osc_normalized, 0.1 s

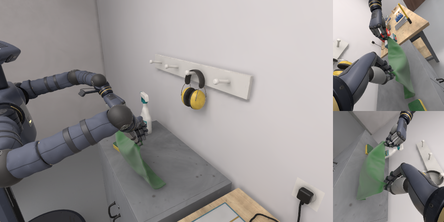R 506 -492 246, 39 5 -92, 26 95 16, 2, tips 13 36 126, 21 53 126, 4 54 126, -12 47 122, -27 49 109. L 500 -265 237, 18 -16 -97, -18 97 -19, 0, tips 15 -35 125, 22 -52 126, 3 -49 126, -13 -47 122, -28 -49 109. Camera 278 -1098 645, 47 79 -39, 86 -51 0

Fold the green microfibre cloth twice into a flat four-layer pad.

[-0.051, -0.003, -0.065, 0.000, 0.000, 0.000, 1.00, 0.000, 0.000, 0.000, 0.000, 0.000, 0.000, 0.000, 0.000, 0.000, 0.000, 0.000, 0.000, 0.000, 0.000, 0.000, -0.054, -0.007, -0.056, 0.000, 0.000, 0.000, 1.00, 0.000, 0.000, 0.000, 0.000, 0.000, 0.000, 0.000, 0.000, 0.000, 0.000, 0.000, 0.000, 0.000, 0.000, 0.000]
